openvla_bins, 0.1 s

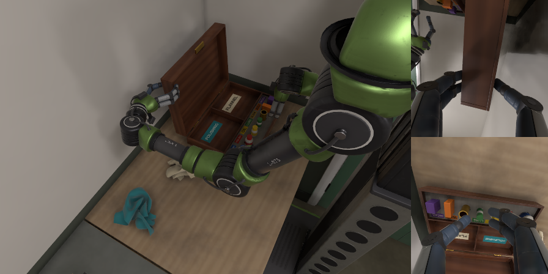R 271 -107 1123, -7 56 82, -27 78 -56, 30, tips 0 -24 146, 12 23 147, -12 23 147. L -128 -178 1017, 66 -57 49, -75 -43 50, 43, tips 0 31 145, 12 -30 146, -12 -29 146. Base. Camera 983, -3 -61 -79

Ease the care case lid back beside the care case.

128 128 128 128 128 128 61 128 128 128 128 128 128 128 128 128 128 128 128 128 128 128 57 128 128 128 128 128 128 128 128 128 128 128 128
